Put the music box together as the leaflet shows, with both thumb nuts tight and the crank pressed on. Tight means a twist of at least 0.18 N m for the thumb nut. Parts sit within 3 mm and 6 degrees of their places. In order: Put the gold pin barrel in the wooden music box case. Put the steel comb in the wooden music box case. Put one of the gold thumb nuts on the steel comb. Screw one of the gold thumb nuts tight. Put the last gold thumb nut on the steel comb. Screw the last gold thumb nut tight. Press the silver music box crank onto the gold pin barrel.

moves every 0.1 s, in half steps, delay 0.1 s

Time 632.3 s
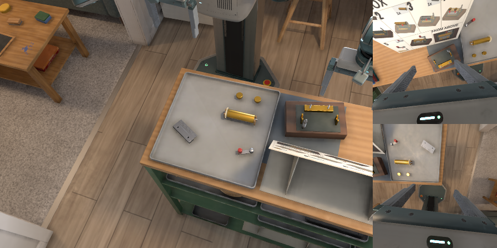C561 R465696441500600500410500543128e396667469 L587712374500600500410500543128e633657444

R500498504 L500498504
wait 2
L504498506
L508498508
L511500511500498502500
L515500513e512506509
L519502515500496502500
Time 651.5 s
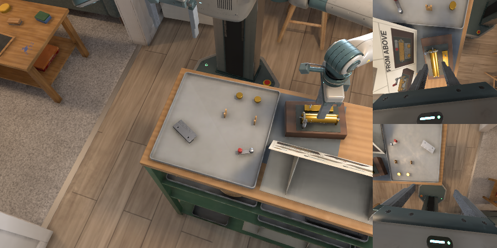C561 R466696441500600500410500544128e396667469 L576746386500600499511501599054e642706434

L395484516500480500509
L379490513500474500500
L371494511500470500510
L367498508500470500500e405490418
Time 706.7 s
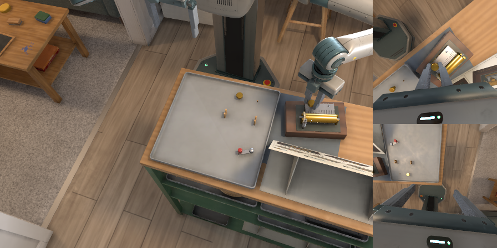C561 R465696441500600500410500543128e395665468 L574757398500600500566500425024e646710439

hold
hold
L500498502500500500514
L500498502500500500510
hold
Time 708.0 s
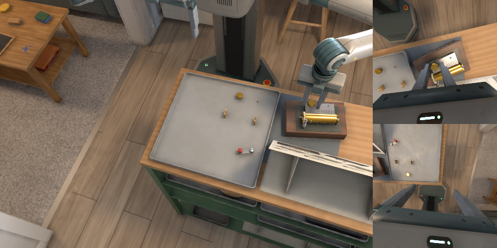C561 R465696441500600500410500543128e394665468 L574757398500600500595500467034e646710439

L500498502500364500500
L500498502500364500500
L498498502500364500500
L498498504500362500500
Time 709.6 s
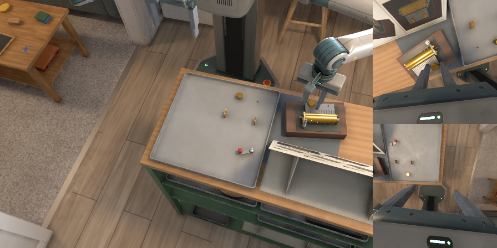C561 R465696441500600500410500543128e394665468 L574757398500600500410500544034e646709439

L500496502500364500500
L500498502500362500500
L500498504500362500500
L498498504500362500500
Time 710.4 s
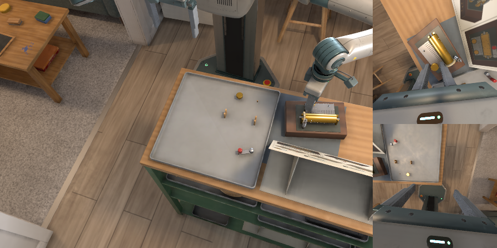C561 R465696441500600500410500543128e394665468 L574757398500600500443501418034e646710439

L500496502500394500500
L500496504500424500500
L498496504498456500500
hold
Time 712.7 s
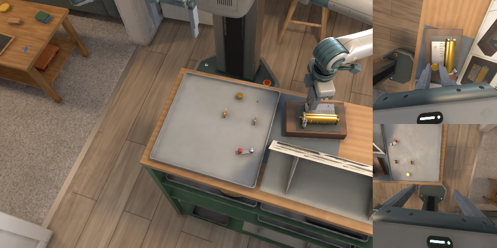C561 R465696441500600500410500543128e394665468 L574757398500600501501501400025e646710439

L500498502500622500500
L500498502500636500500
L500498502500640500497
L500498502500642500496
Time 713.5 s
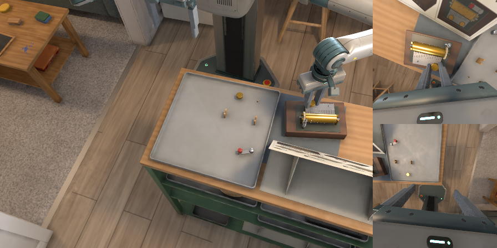C561 R465696441500600500410500543128e395665468 L574757398500600500401500486024e646710439

L500498502500642500500
L500498502500642500500
L500498502500642500500
L500498502500644500500
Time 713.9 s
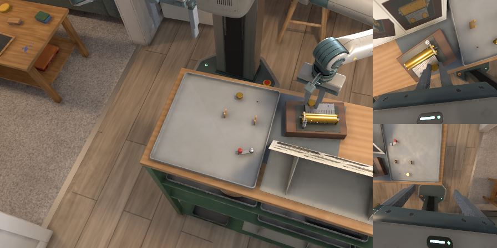C561 R465696441500600500410500543128e395665468 L574757398500600500420500560024e646710438

L500498502500644500500
L500498502500644502500
L500498502500642502500
L500496502500642502500
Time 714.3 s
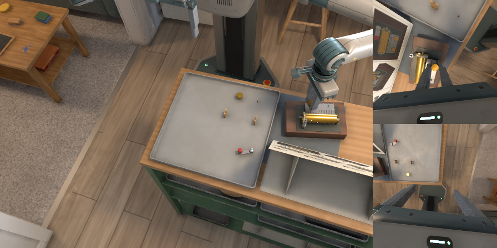C561 R465696441500600500410500543128e395665468 L574757398500600500486500599024e646711438

L500496502498642500500
L500496502498644500500
L500496502498644500500
L500496502498644500500
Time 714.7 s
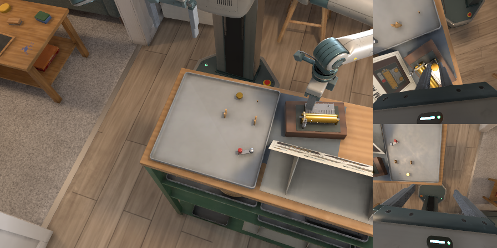C561 R465696441500600500410500543128e395665468 L574757398500600500552500585024e646711439

L500496502498630500500
L500496502500610500500
L500496502500578500500
L500496502500546500500
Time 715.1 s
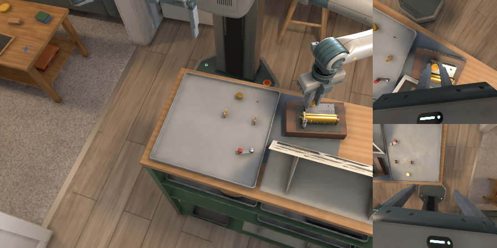C561 R465696441500600500410500543128e395665468 L574757398500600500597500523024e646711439

hold
hold
hold
hold
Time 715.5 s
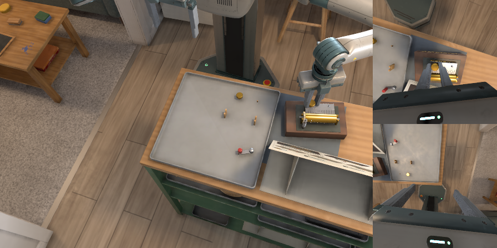C561 R465696441500600500410500543128e395665468 L574757398500600500600500509024e646711438

L500496502500512500500
L500496502500524500500
L500496502498542500500
L500498502498554500500
L500498502498554500500
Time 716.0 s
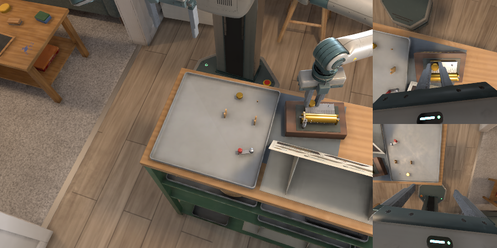C561 R465696441500600500410500543128e394665468 L574757398500600501600500498024e646711438

L500498502500546500500
L500498502500530500500
hold
hold
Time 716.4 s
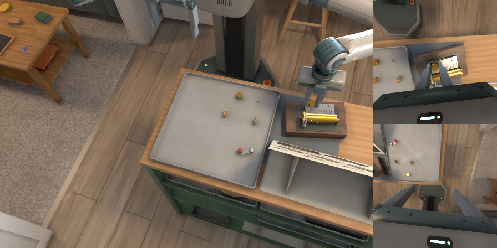C561 R465696441500600500410500543128e394665468 L574757398500600500597500474024e646711439

hold
hold
L500498502500512500500
L500498502500524500500
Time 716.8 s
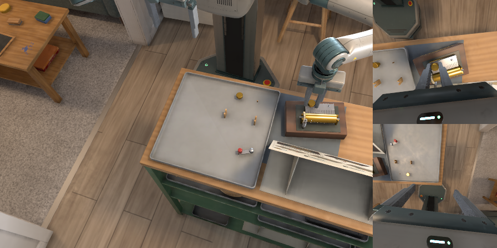C561 R465696441500600500410500543128e395665468 L574757398500600500595500470024e646711439

L500498502500544500500
L500498502500558500500
L500496502500570500500
L500496502500572500500
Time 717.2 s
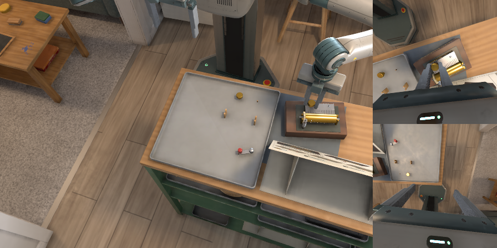C561 R465696441500600500410500543128e395665468 L574757398500600500585501448024e646711439

L500496502500564500500
L500496502500550500500
L500496502500532500500
hold
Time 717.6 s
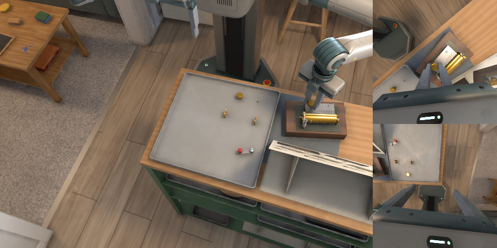C561 R465696441500600500410500543128e395665468 L574757398500600501563501423024e646712438

hold
hold
hold
L500496502498500500515
L500496502498500500510
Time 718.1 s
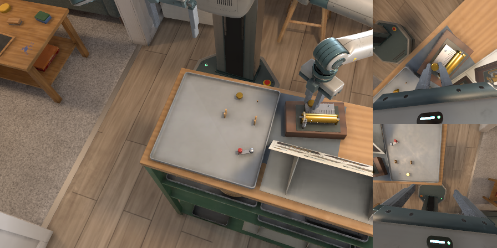C561 R465696441500600500410500543128e395665468 L574757398500600501560501420024e646712438

hold
hold
L500498502500496500500
L500498502500480500500
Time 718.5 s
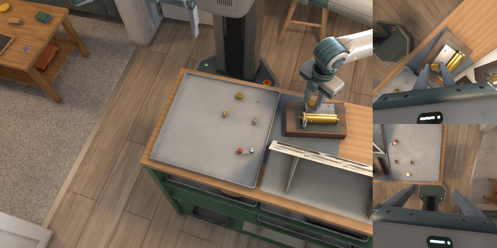C561 R465696441500600500410500543128e394665468 L574757398500600500560500420034e646711439

L500498502500456500500
L498498504500424500500
L498498504500398500500
L498498504500380500500
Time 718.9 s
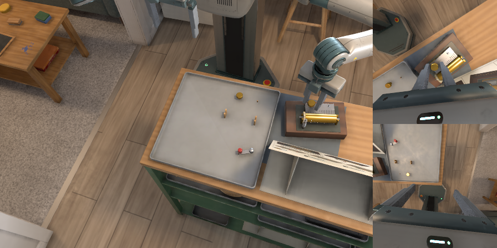C561 R465696441500600500410500543128e394665468 L574757398500600500579500438034e646711439

L498498502500374500500
L500498502500370500500
L500498502500370500500
L500498502500368500500
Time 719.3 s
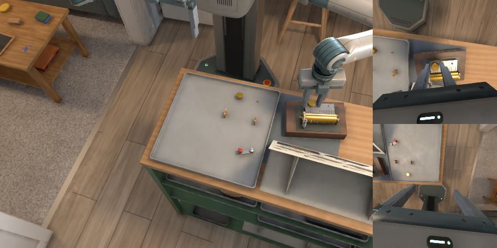C561 R465696441500600500410500543128e394665468 L574757398499600500600501502034e646711438

L500498502500368500500
L500496502500368500500
L500496502500368500500
L498496504500370500500
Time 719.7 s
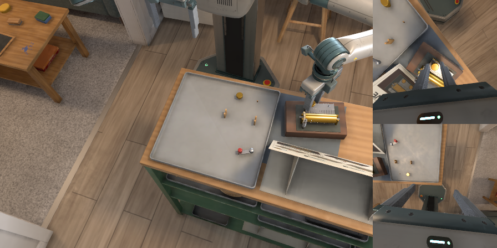C561 R465696441500600500410500543128e394665468 L575757398499600500573500568034e646711439

L498498504500370498500
L498498504500370498500
L500498502500368500500
L500498502500368500500
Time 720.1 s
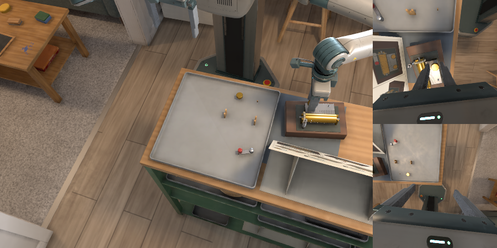C561 R465696441500600500410500543128e394665468 L574757398500600500519500598034e646711438

L500498502500368500500
L500498504500368500500
L500498502500372500500
L500498502500390500500
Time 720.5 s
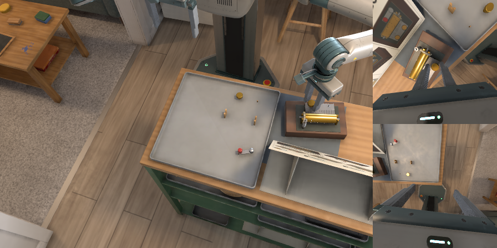C561 R465696441500600500410500543128e394665468 L575757398500600500441500581034e646711439

L498498502500412500500
L498498504500444500500
L498498504500470500500
hold
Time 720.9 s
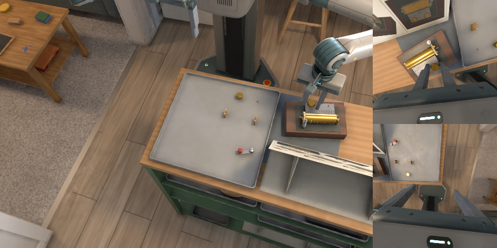C561 R465696441500600500410500543128e394665468 L574757398500600500411500546034e646711439

hold
L500496502
hold
L500496502500500500497
hold
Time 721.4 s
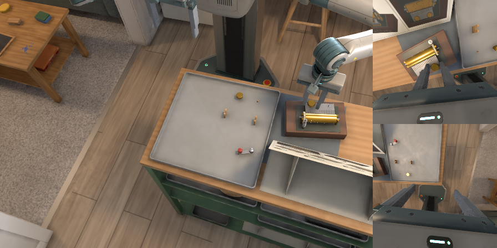C561 R465696441500600500410500543128e394665468 L574757398500600500410500543034e646711439

hold
L500498502500500500497
hold
L500498504500500500497
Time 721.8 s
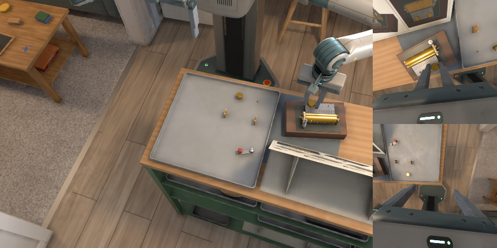C561 R465696441500600500410500543128e394665468 L574757398500600500410500543028e646711439

hold
L500498504498500500497
L500498502
hold
